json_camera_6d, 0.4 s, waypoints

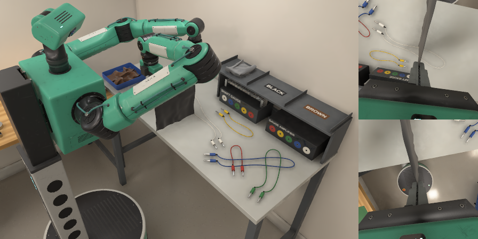R -114 -144 1372, 4 78 63, 62 47 -62, 2. L 71 -236 1489, 1 81 59, -63 -45 63, 2. Base. Camera 1891, 0 -77 -64
{"right": {"position": [-0.114, -0.144, 1.372], "rotation": [0.782, -0.412, 0.468, 0.623, 0.472, -0.624], "gripper": 0.002}, "left": {"position": [0.071, -0.236, 1.489], "rotation": [-0.774, 0.379, -0.507, -0.633, -0.449, 0.631], "gripper": 0.002}, "base": [0.000, 0.000, 0.000]}

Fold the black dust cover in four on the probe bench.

{"right": {"position": [-0.116, -0.143, 1.376], "rotation": [0.782, -0.411, 0.468, 0.622, 0.473, -0.624], "gripper": 0.000}, "left": {"position": [0.069, -0.236, 1.493], "rotation": [-0.775, 0.379, -0.506, -0.632, -0.450, 0.631], "gripper": 0.000}, "base": [0.000, 0.000, 0.000]}
